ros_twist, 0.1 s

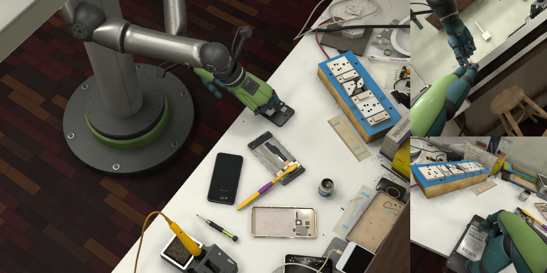R 685 -5 777, -7 30 -95, 100 8 -5, 41, tips 15 8 124, 15 86 125, 6 44 74, -10 40 66, -21 39 59. L 560 -7 664, 71 -3 -71, -71 4 -71, 29, tips 55 -104 74, 27 -143 97, 4 -153 102, -18 -145 98, -40 -123 85. Camera 1234 -752 2104, -38 36 -85, 75 66 -6

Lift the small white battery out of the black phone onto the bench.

right_twist: {linear: {x: 0.027, y: -0.001, z: -0.006}, angular: {x: 0.01, y: -0.11, z: -0.01}}
right_gripper: {position: 0.036}
right_thumb: {thumb_x: 0.000, thumb_y: 0.000, thumb_z: 0.000}
right_index: {index_x: 0.000, index_y: 0.000, index_z: 0.000}
right_middle: {middle_x: 0.000, middle_y: 0.000, middle_z: 0.000}
right_ring: {ring_x: 0.000, ring_y: 0.000, ring_z: 0.000}
right_little: {little_x: 0.000, little_y: 0.000, little_z: 0.000}
left_twist: {linear: {x: 0.000, y: 0.000, z: 0.000}, angular: {x: 0.00, y: 0.00, z: 0.00}}
left_gripper: {position: 0.031}
left_thumb: {thumb_x: 0.000, thumb_y: 0.000, thumb_z: 0.000}
left_index: {index_x: 0.000, index_y: 0.000, index_z: 0.000}
left_middle: {middle_x: 0.000, middle_y: 0.000, middle_z: 0.000}
left_ring: {ring_x: 0.000, ring_y: 0.000, ring_z: 0.000}
left_little: {little_x: 0.000, little_y: 0.000, little_z: 0.000}
